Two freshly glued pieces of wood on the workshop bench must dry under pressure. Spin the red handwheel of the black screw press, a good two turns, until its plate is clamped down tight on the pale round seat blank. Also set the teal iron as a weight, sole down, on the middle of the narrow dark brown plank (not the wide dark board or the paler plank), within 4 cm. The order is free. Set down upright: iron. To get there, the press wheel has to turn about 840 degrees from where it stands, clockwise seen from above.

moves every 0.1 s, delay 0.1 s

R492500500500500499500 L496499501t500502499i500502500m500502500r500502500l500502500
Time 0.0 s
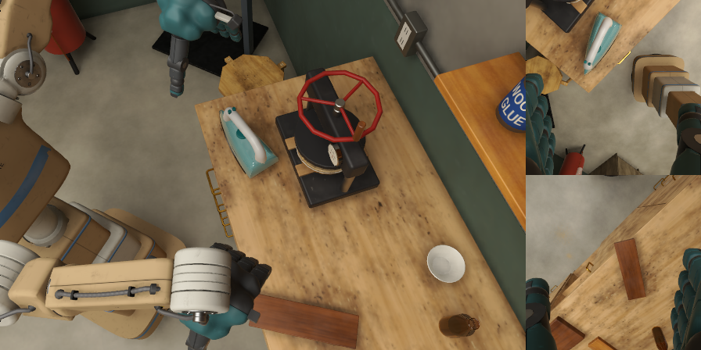C567 R478689270499600500546500589157t500404681i543593684m514593684r486593684l457593684e397646274 L463674402501600500454500411156t500597680i543407683m514407683r486407683l457407683e394612451

Lt500515492i500500499m500500499r500500499l500500499
Lt500521487i500517505m500517505r500517505l500517505
Lt500521486i500518505m500518505r500518505l500518505
Li500518505m500518505r500518505l500518505
Li500518504m500518504r500518504l500518504
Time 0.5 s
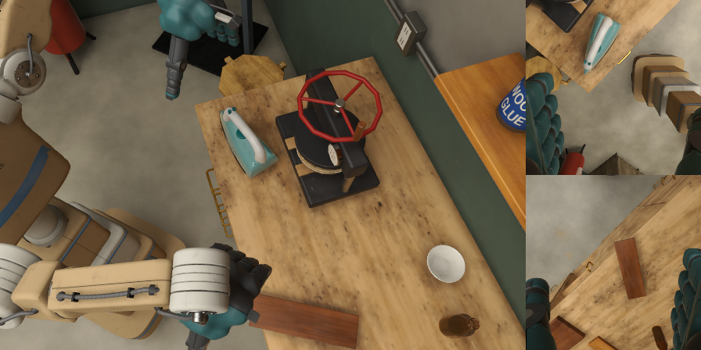C567 R478689270500600500546500589157t500404681i543593684m514593684r486593684l457593684e398648274 L463674402501600500454500411156t500613670i543421687m514421687r486421687l457421687e394612451

Li500518503m500518503r500518503l500518503
Li500518502m500518502r500518502l500518502
Li500518501m500518501r500518501l500518501
Li500518501m500518501r500518501l500518501
Li500518500m500518500r500518500l500518500
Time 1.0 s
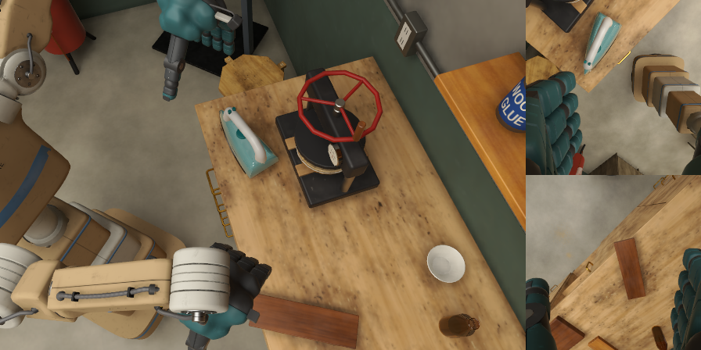C567 R478689271500600500546500589157t500404681i543593684m514593684r486593684l457593684e398648274 L463674402501600500454500411147t500619666i543446691m514446691r486446691l457446691e394612451

Li500518499m500518499r500518499l500518499
Li500518498m500518498r500518498l500518498
Li500518497m500518497r500518497l500518497
Li500517496m500517496r500517496l500517496
Li500516496m500516496r500516496l500516496
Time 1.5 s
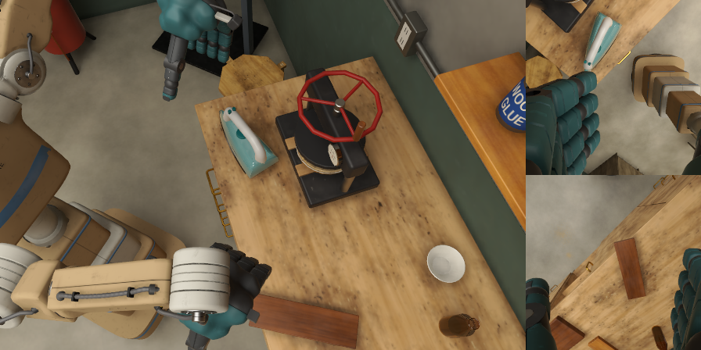C567 R478689271500600500546500589157t500404681i543593684m514593684r486593684l457593684e398648274 L463674402501600500454500411121t500619665i543472689m514472689r486472689l457472689e394612451

L494497501i500513496m500513496r500513496l500513496
L493497501i500510496m500510496r500510496l500510496
hold
hold
hold
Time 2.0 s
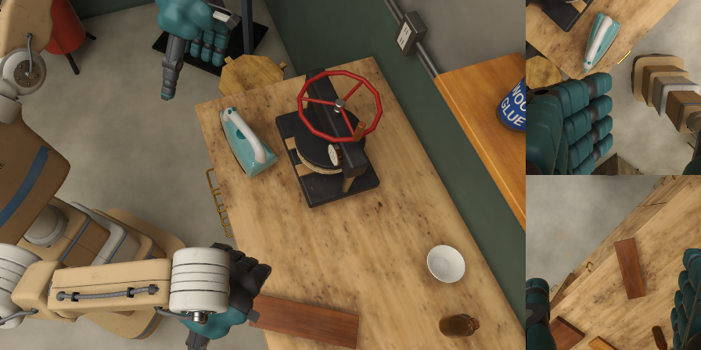C567 R478689271500600500546500589157t500404681i543593684m514593684r486593684l457593684e398648274 L462673402501600500454500411105t500619665i543488684m514488684r486488684l457488684e394613452

L502501503502505494500
L509503505504509488500
L512504505504511486500
L514505504505511486500e522545517
L516505501506511486500e521537509
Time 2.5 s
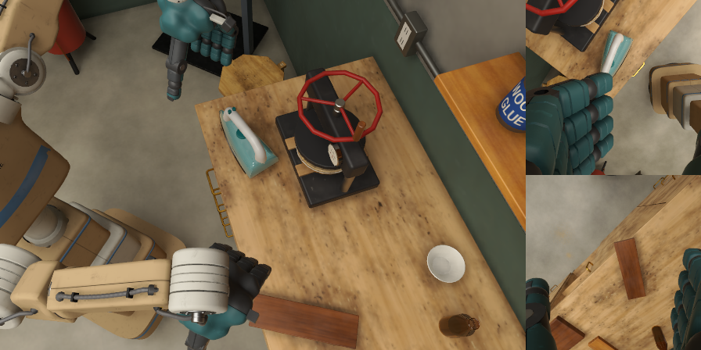C567 R478689271500600500546500589157t500404681i543593684m514593684r486593684l457593684e398648274 L469675403520598504443515419105t500619665i543489683m514489683r486489683l457489683e400629460

L516505499507510487500e519531505
L509502499504507492500e515522502
L500500500502503497500
hold
R491499501
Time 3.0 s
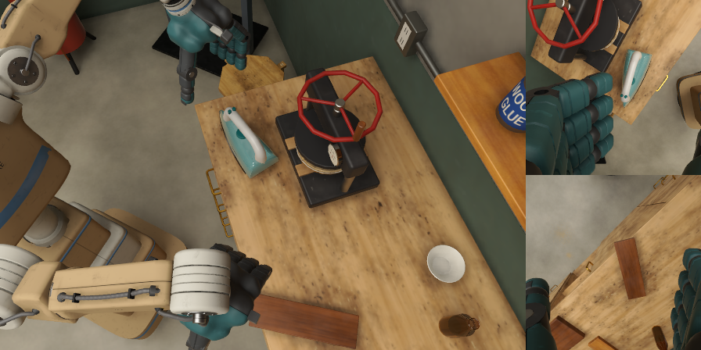C567 R478689270500600500546500589157t500404681i543593684m514593684r486593684l457593684e398648273 L475676402533594508437528427105t500619665i543489683m514489683r486489683l457489683e405637461

Le502504500
hold
L496499502
hold
hold
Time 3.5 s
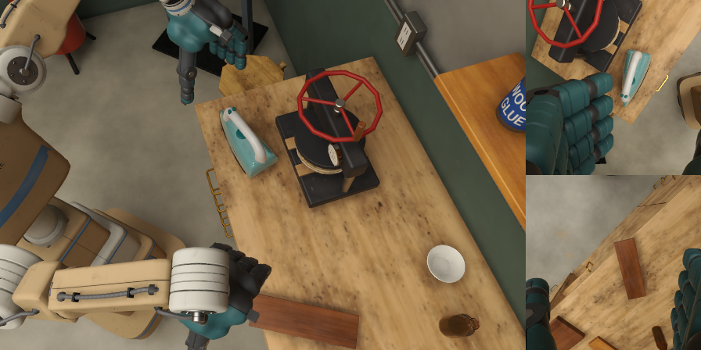C567 R478689270500600500546500589157t500404681i543593684m514593684r486593684l457593684e398649273 L475676403533594508437528427105t500619665i543489683m514489683r486489683l457489683e405637461

hold
hold
L511504501501505495500
L527509499503511491500
L534512496504513489500
L535512492505513488500
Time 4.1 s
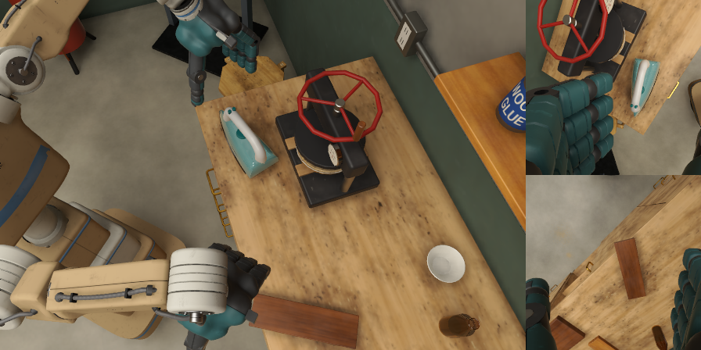C567 R478689270500600500546500589157t500404681i543593684m514593684r486593684l457593684e398649273 L483679402541591506433535435105t500619665i543489683m514489683r486489683l457489683e409643461

L534511489505512488500
L532509486506511487500
L530508484507510486500
L529508481507509486500
L526507480507508486500
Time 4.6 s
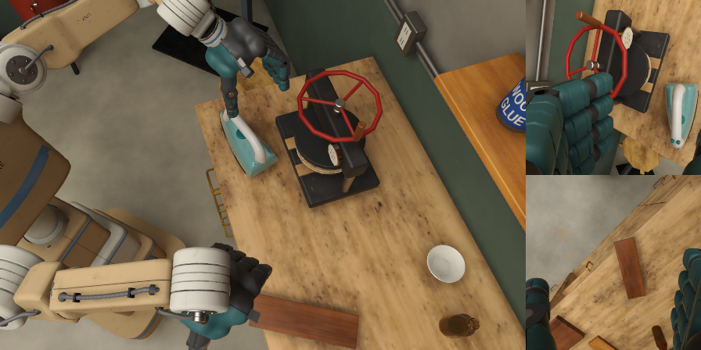C567 R478689270500600500546500589157t500404681i543593684m514593684r486593684l457593684e398649273 L503685395561579505431556454105t500619665i543489683m514489683r486489683l457489683e423668455

L524506481508508485500
L521503483509507485500
L517501486509505485500
L513499493510504485500
L510497502510504485500
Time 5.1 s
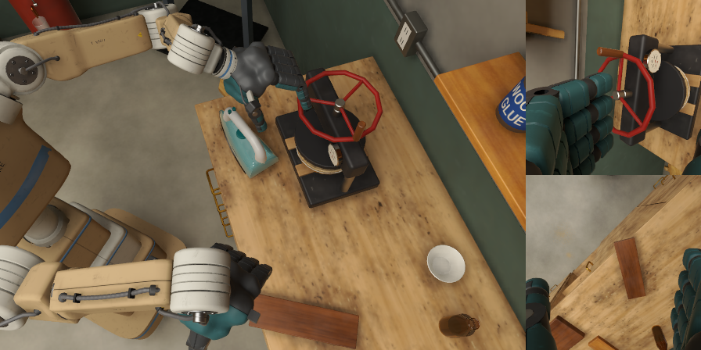C567 R478689270500600500546500589157t500404681i543593684m514593684r486593684l457593684e398649273 L516688386579560507443578473105t500619665i543489683m514489683r486489683l457489683e430692442

R491500501500500500500 L506495512509506486500
L504493516509508487500
R490499501 L507495511509508488500
L512498503509506488500
L509499498506503492500
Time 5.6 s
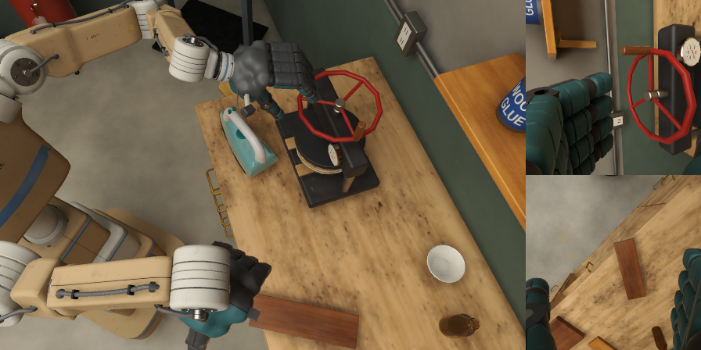C567 R478688271500600500546501589157t500404681i543593684m514593684r486593684l457593684e398647274 L522686391592538505462592494105t500619665i543489683m514489683r486489683l457489683e421693451

hold
L498497499
hold
hold
hold
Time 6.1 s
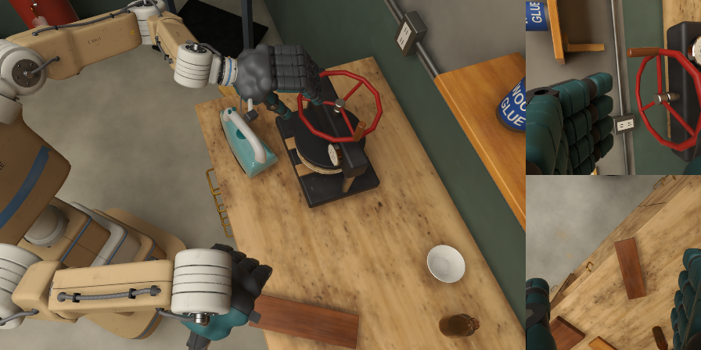C567 R478689270500600500546500589157t500404681i543593684m514593684r486593684l457593684e398647274 L524686390594534505466594498105t500619665i543489683m514489683r486489683l457489683e420697450

hold
L499497500
R491500499
L498497500
hold
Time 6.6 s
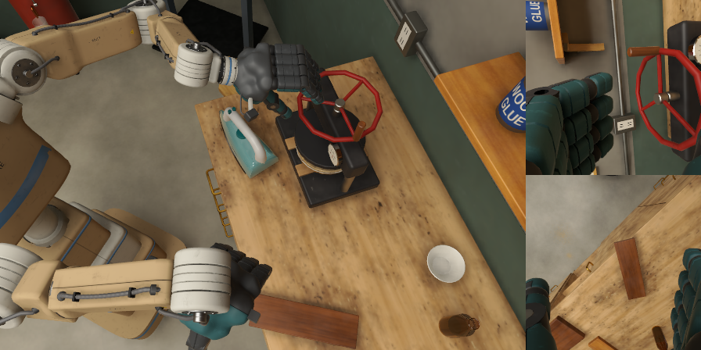C567 R478689270500600500546500589157t500404681i543593684m514593684r486593684l457593684e398648274 L524686391594534505466594498105t500619665i543489683m514489683r486489683l457489683e420696451

hold
L513493516502501502500
L529489531503501503500
L537490537501501502500
L539495535
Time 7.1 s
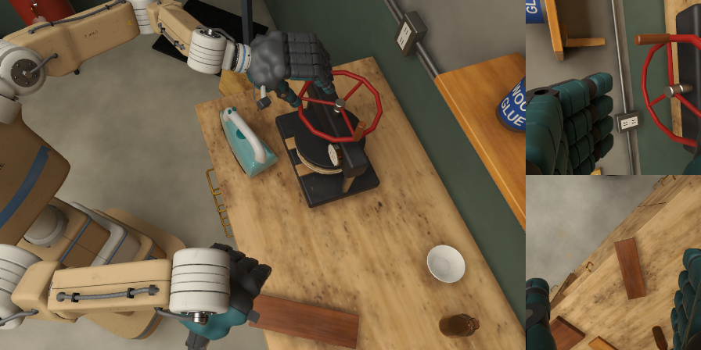C567 R478689270500600500546500589157t500404681i543593684m514593684r486593684l457593684e398648274 L533684399593536505463593501105t500619665i543489683m514489683r486489683l457489683e420690453

L539500534499500499500
L538506532498500498500
L535514529498499497500
L530520525
L524523515499499498500
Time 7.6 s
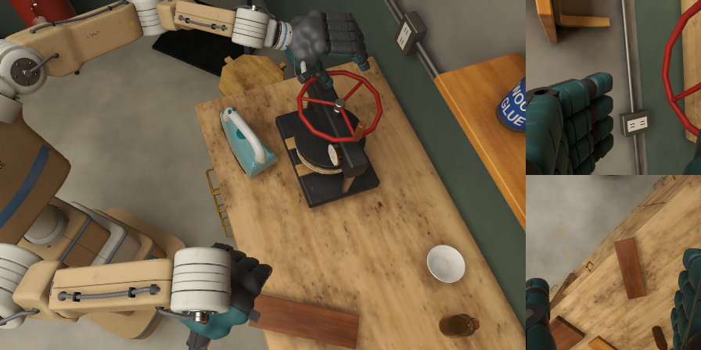C567 R478689270500600500546500589157t500404681i543593684m514593684r486593684l457593684e398648273 L554689416593536505464593498105t500619665i543489683m514489683r486489683l457489683e422689451

R490500500 L519523507
L520520502
L524515499
L529504492
L531493484
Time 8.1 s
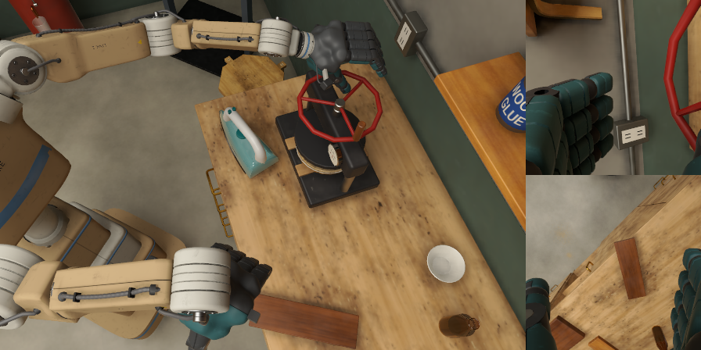C567 R478689270500600500546500589157t500404681i543593684m514593684r486593684l457593684e398649273 L568700419594535505465594497105t500620665i543489683m514489683r486489683l457489683e428699441

L528491470t500494505
L527495455t500488510
L519498443t500487511
L507501438t500485512
L491503441t500485512
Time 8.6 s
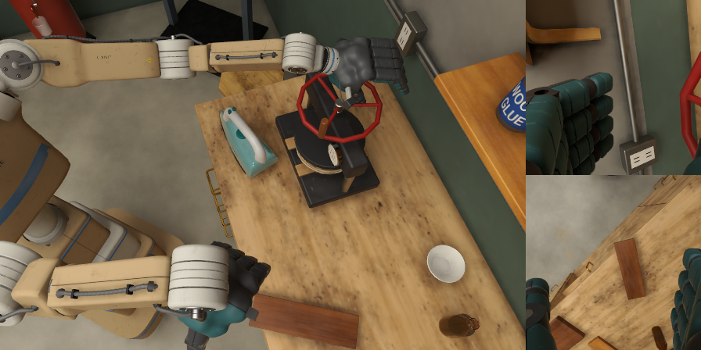C567 R478689271500600499546501589157t500404681i543593684m514593684r486593684l457593684e398649273 L579700404592538505462592504108t500623663i543489683m514489683r486489683l457489683e440699420

L476507448t500487510
L461508462t500490507
L452509476t500501500
L449508491t500516489
L448506503
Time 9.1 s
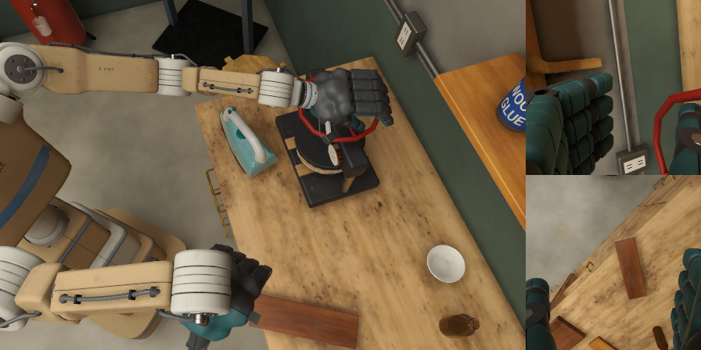C567 R478689270500600500546500589157t500404681i543593684m514593684r486593684l457593684e398649273 L565702385594533505467594502081t500596681i543489683m514489683r486489683l457489683e435711417

L450505518t500522486
L454505532498498503500t500525484
L463504545t500526482
L474502554t500526482
L488500559t500525482
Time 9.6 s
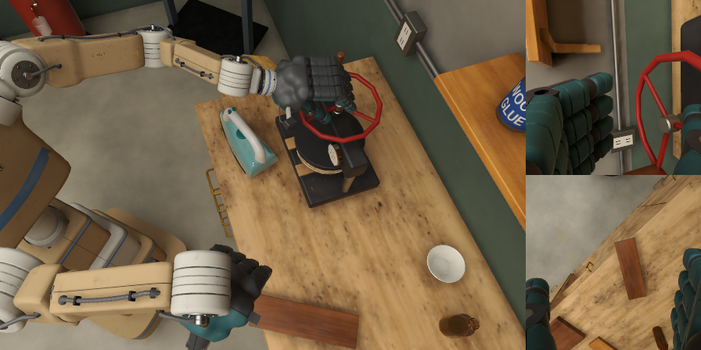C567 R478689270500600500546500589157t500404681i543593684m514593684r486593684l457593684e398648274 L544700396595531503470595495089t500603676i543489683m514489683r486489683l457489683e421709441

R490500502 L502497559t500525480
L518494554t500520482
L530492545t500510491
L540492530t500495505
L546493515t500488511
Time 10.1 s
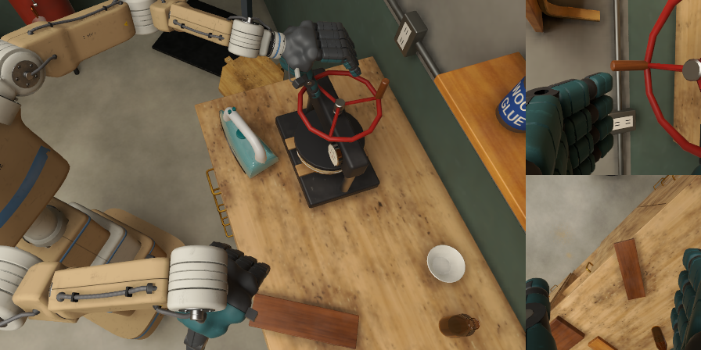C567 R477689271500600500546500589157t500404681i543593684m514593684r486593684l457593684e398649274 L554699421593536505465593492121t500636649i543489683m514489683r486489683l457489683e419693453

L548494499
L548494485t500485515
R494501498 L543495470t500487513
R494501496 L537496456501500494500
L526498446t500485514
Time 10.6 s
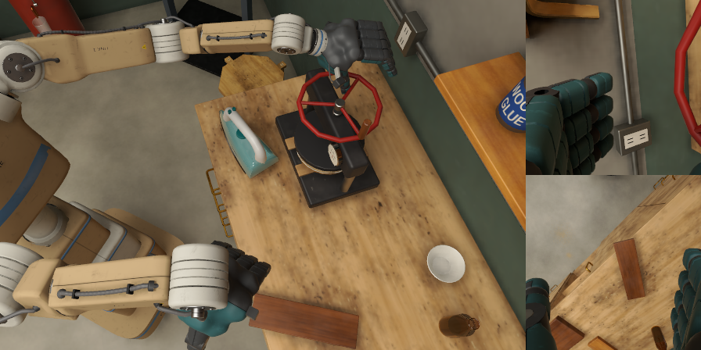C567 R478689271500600499546501589157t500404681i543593684m514593684r486593684l457593684e398649273 L575700418592539505461592500119t500633652i543489683m514489683r486489683l457489683e434697433

L514500441t500485514
L500502441t500485513
L488505442t500486512
L473509450t500486511
L460510462t500488508
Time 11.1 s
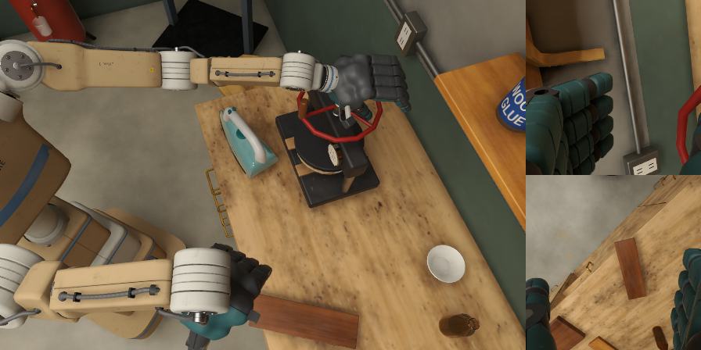C567 R478689270500600500546500589157t500404681i543593684m514593684r486593684l457593684e398649273 L577700392593535504465593505098t500613671i543489683m514489683r486489683l457489683e440702414

L451510480t500496502
L448509494t500512492
L449506508t500525484
R489499501 L451505521t500527483
R489499502 L456504536t500527483
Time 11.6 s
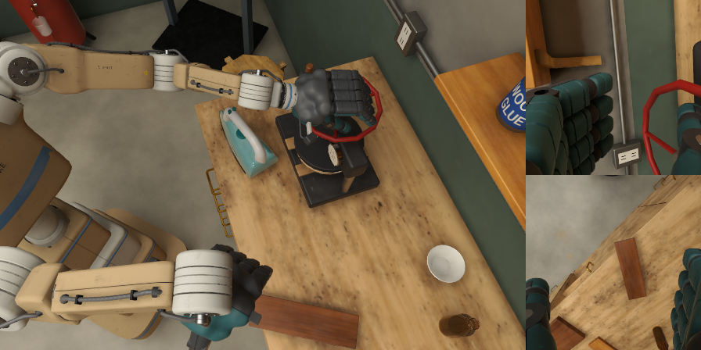C567 R478689270499600500546500589157t500404681i543593684m514593684r486593684l457593684e398649273 L554701386595531504469595499082t500597680i543489683m514489683r486489683l457489683e430714424

L463504547t500526482
L477502555t500526482
L490501559t500524482
L506497558t500523481
R491500501500500500500 L520494552t500518484
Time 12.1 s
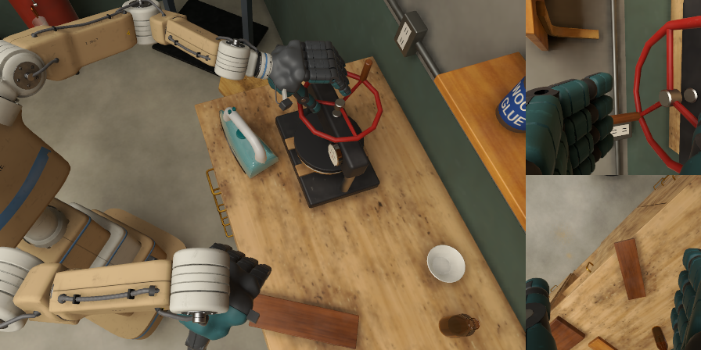C567 R478689271500600500546500589157t500404681i543593684m514593684r486593684l457593684e398649274 L543700408594533504468594492104t500619666i543489683m514489683r486489683l457489683e416699453

L533492541t500507494
L541492528t500490509
R493501497 L546493512t500486513
L549493497
L547493481t500485514
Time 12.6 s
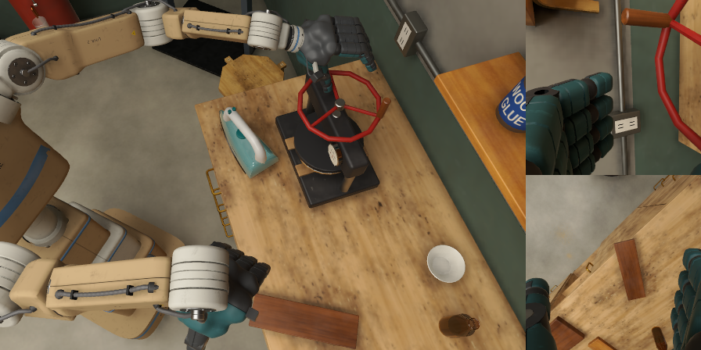C567 R478689271500600500545501589157t500404681i543593684m514593684r486593684l457593684e398647274 L562699423592538506462592494120t500635651i543489683m514489683r486489683l457489683e423695448

R493501499 L540494471t500486513
R492501497 L526493473t500487512
L511492482
L503492490t500489511
hold
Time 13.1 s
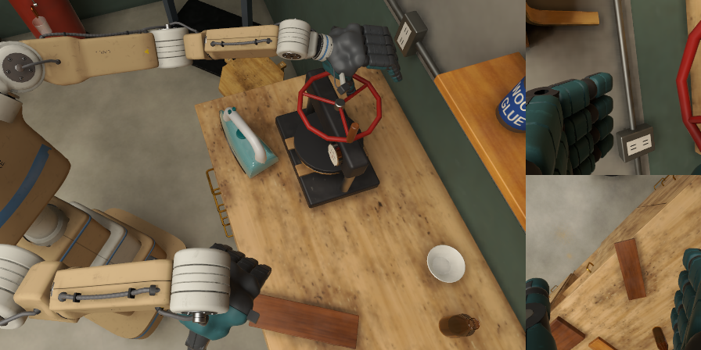C567 R478689270500600500546500589157t500404681i543593684m514593684r486593684l457593684e398649273 L576700416592539506461592502117t500632654i543489683m514489683r486489683l457489683e436697429

L504493490
R493500500 L511495475t500486513
R494500500 L517498458t500485514
L512500445t500484514
L501502441t500484513
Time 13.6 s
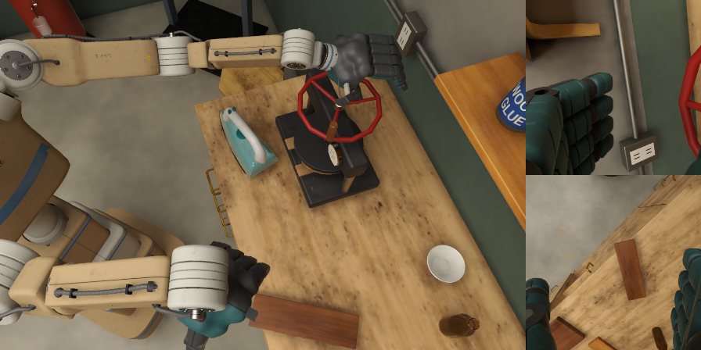C567 R477689271500600500545501589157t500404681i543593684m514593684r486593684l457593684e398647273 L579701407592538505461592504112t500627659i543489683m514489683r486489683l457489683e439698422

L485505444t500484513
L471508451t500486510
L458509466t500492505
L451509479t500504497
L454508492t500521485
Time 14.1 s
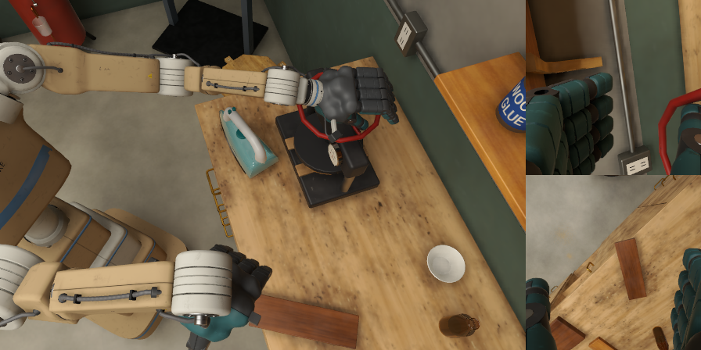C567 R478689270499600500546500589157t500404681i543593684m514593684r486593684l457593684e398648273 L568701386594534505466594503082t500597680i543489683m514489683r486489683l457489683e437709415

L460507501t500526484
R490500500 L469511508
R490500501 L477516512t500527483
L484517511
L487516509t500527483
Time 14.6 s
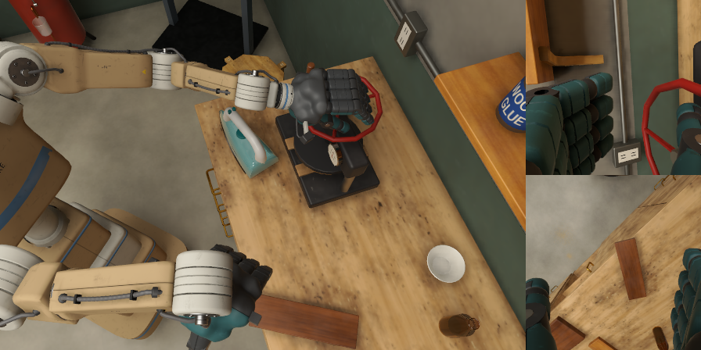C567 R479689270499600500546500589157t500404681i543593684m514593684r486593684l457593684e398647274 L555701386596528504472596497079t500594681i543489683m514489683r486489683l457489683e428715426

Lt500527483
L489516508
L493514507t500510493i500477502m500477502r500477502l500477502
L510504506t500475498i500458501m500458501r500458501l500458501
L526490503t500465495i500461500m500461500r500461500l500461500
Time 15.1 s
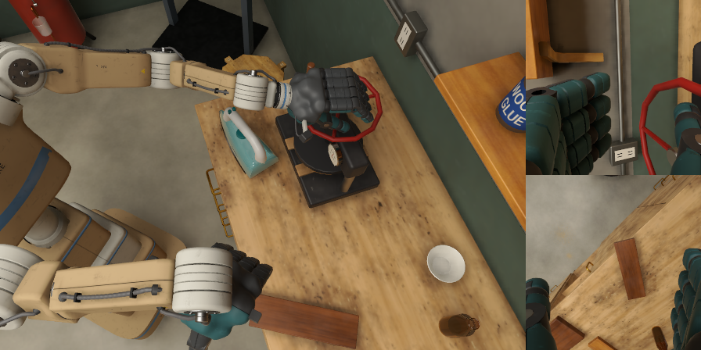C567 R478688271499600500546501589157t500404681i543593684m514593684r486593684l457593684e398647274 L555701387595529505471595494085t500590682i543480685m514480685r486480685l457480685e427715427

R491502499 L521472500502501506500t500469495
L504464499499501506500t500481497i500487498m500487498r500487498l500487498
R490501497 L485477502496500509500t500492499
R489498499 L474495503492499513500t500498501
R488499500 L467507506491499516500
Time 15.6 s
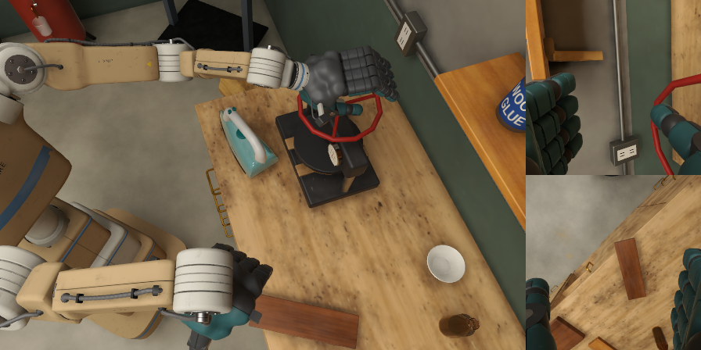C567 R478689270499600500546500589157t500404681i543593684m514593684r486593684l457593684e398649273 L558693389590543504457590492089t500560679i543445684m514445684r486445684l457445684e436704424

R489500502 L464511508491499518500
L461512507492500519500
L459511504493500519500
L456511504494500519500
L453510504495500519500
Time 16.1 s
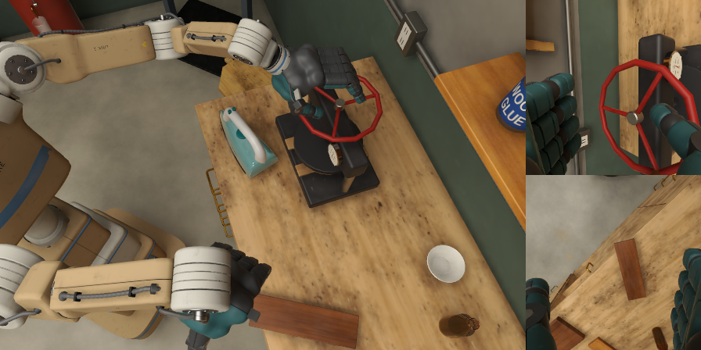C567 R478689271499600500546501589157t500404681i543593684m514593684r486593684l457593684e398649273 L538700391572569497432570479090t500560680i543444683m514444683r486444683l457444683e433696435

L452510505495500520500
L453511506496499520500
R491500500 L454512508496499520500
L456513509496499520500
L459513511495498520500
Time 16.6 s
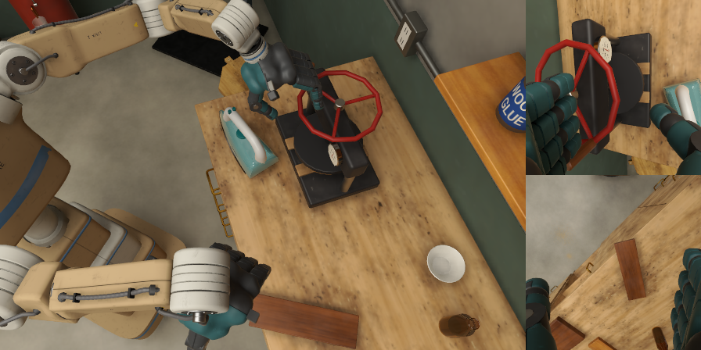C567 R478689270499600500546500589157t500404681i543593684m514593684r486593684l457593684e398649273 L513707394544589491412541474090t500560680i543444683m514444683r486444683l457444683e428686447

L462514511495498520500
L467515512494497519500
L472517513493496518500
L477519515491495517500
L481521515490495516500
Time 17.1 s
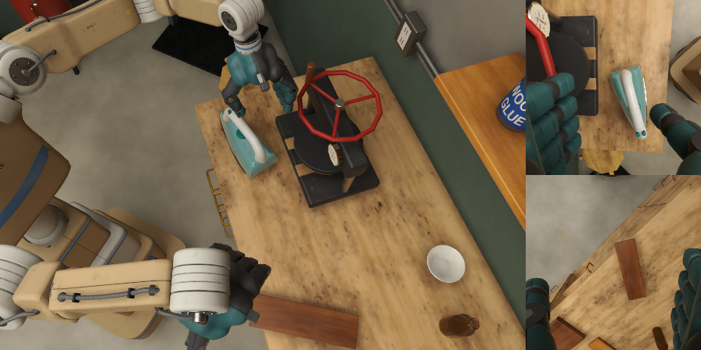C567 R478689270499600500546500589157t500404681i543593684m514593684r486593684l457593684e398649273 L495718401510597480406502465090t500560680i543444683m514444683r486444683l457444683e421680455

L484523517490494516500
L487526518490493515500
L489529520489492513500
L489532523489492512500
L488535526489491511500
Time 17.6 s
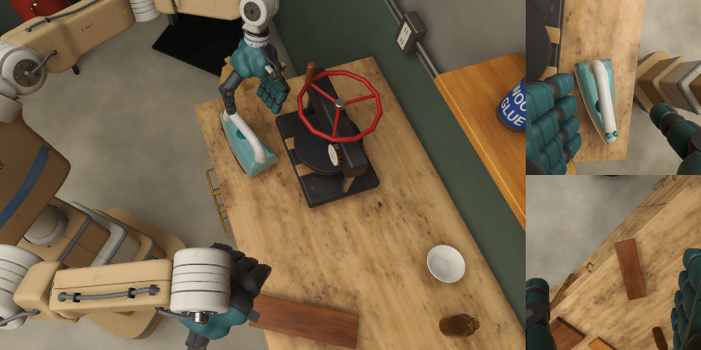C567 R478689270499600500546500589157t500404681i543593684m514593684r486593684l457593684e398649273 L489734411488591460415469457090t500560680i543444683m514444683r486444683l457444683e416684458

L487538528489490510500
L486540529489489509500
L486538527490490508500
L489523517495494505500
L494506505
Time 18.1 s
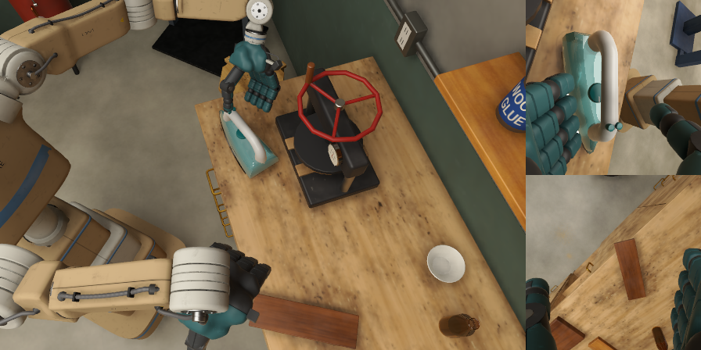C567 R478689271499600500546501589157t500404681i543593684m514593684r486593684l457593684e398649273 L483753425482579441430448452090t500560680i543444683m514444683r486444683l457444683e411692460

hold
L498496498501500499500
hold
hold
L498498501
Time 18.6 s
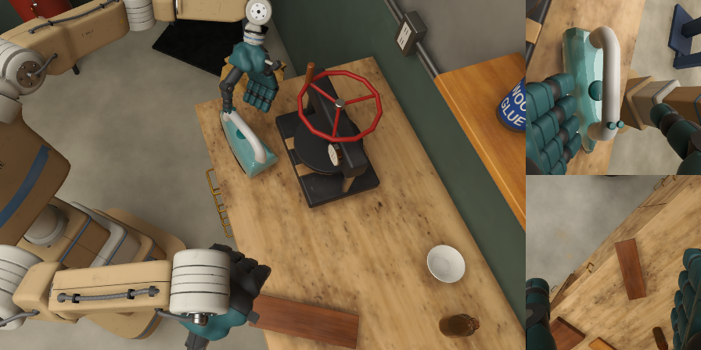C567 R478689270499600500546500589157t500404681i543593684m514593684r486593684l457593684e398649273 L483753425482579441430448451090t500560680i543444683m514444683r486444683l457444683e411693460

hold
L496504494t500494500i500506500m500506500r500506500l500506500
L494517484501502500500t500488500i500511500m500511500r500511500l500511500
L492525479501503500500t500487500i500512500m500512500r500512500l500512500
L492524479t500488500i500512500m500512500r500512500l500512500
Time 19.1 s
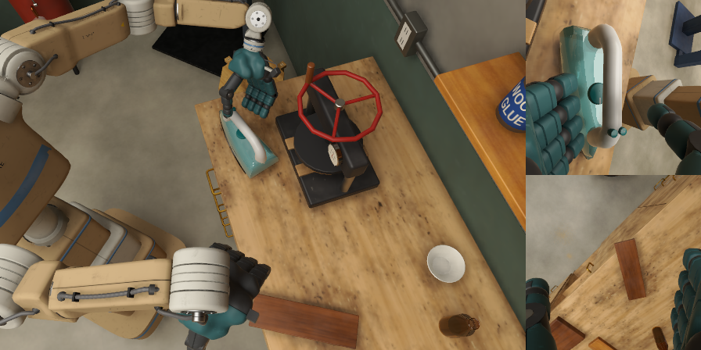C567 R478689270499600500546501589157t500404681i543593684m514593684r486593684l457593684e398649273 L481760420480579442429448453074t500552680i543452683m514452683r486452683l457452683e411699457

L493519484500501499500t500488500i500512500m500512500r500512500l500512500
L494514488t500488500i500512500m500512500r500512500l500512500
L495508492t500488500i500512500m500512500r500512500l500512500
Lt500488500i500512500m500512500r500512500l500512500
Lt500488500i500512500m500512500r500512500l500512500
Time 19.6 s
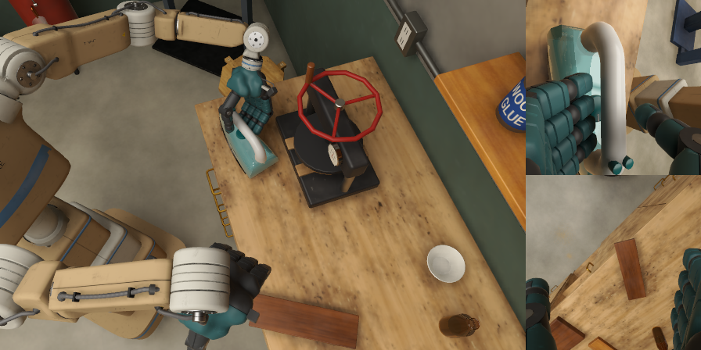C567 R478689271499600500546501589157t500404681i543593684m514593684r486593684l457593684e398649273 L480768415480580443428449453047t500539680i543467683m514467683r486467683l457467683e409704456

Lt500488500i500511500m500511500r500511500l500511500
Lt500489500i500505500m500505500r500505500l500505500
Lt500495500i500499500m500504500r500504500l500504500
Lt500495500m500503500r500503500l500503500
Lt500494498i500504499m500504499r500504499l500504499
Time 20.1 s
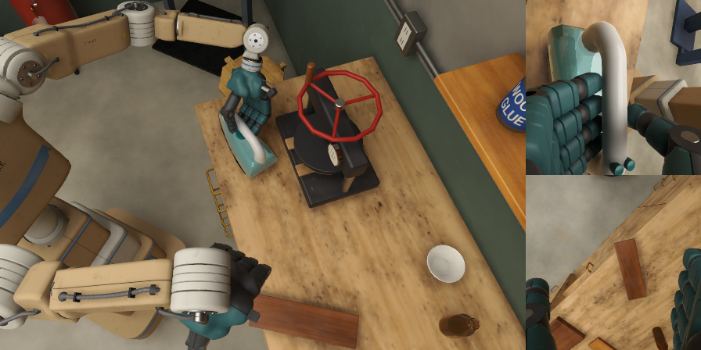C567 R478689271499600500546501589157t500404681i543593684m514593684r486593684l457593684e398649273 L480768414480579443428448453025t500528680i543476684m514476684r486476684l457476684e409704456

Lt500486495i500508498m500508498r500508498l500508498
Lt500482493i500510497m500510497r500510497l500510497
Lt500484494m500509497r500508497l500508497
Li500509497m500509497r500508497l500508497
Lt500486495
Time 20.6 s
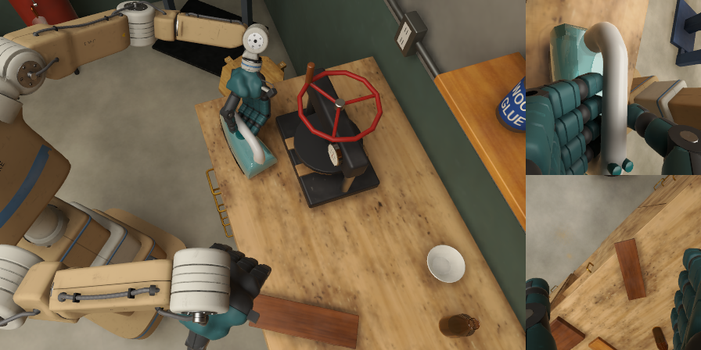C567 R478689270499600500546501589157t500404681i543593684m514593684r486593684l457593684e398649273 L480768414480580443429448453021t500525679i543478684m514478684r486478684l457478684e409704456

L499496499i500508498m500508498r500507498l500507498
Lt500487496
hold
hold
Lt500481492i500510496m500510496r500510496l500510496
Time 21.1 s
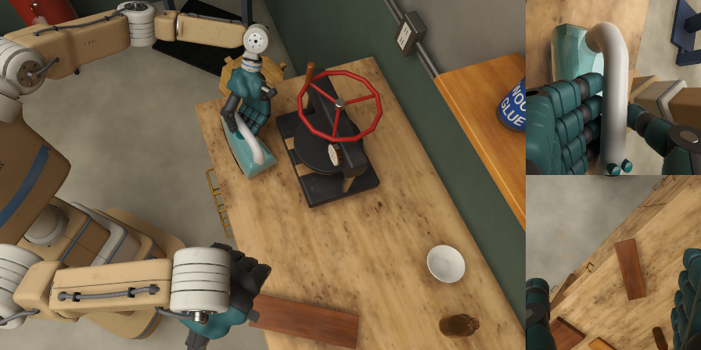C567 R478689271499600500546501589157t500404681i543593684m514593684r486593684l457593684e398649273 L480768414480580443429448453021t500525679i543479684m514479684r486479684l457479684e409704456

Lt500476490i500512496m500512496r500512496l500512496
Li500513496m500513496
hold
hold
hold
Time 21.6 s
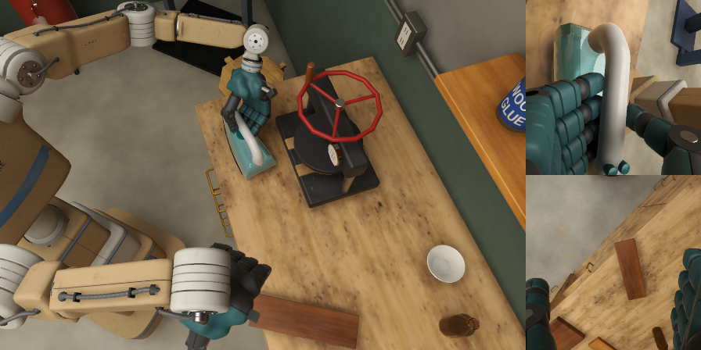C567 R478689270499600500546501589157t500404681i543593684m514593684r486593684l457593684e398649273 L480768414480580443429448453018t500524679i543479684m514479684r486479684l457479684e409704456

hold
L498495500
hold
hold
R491500498 L497480500
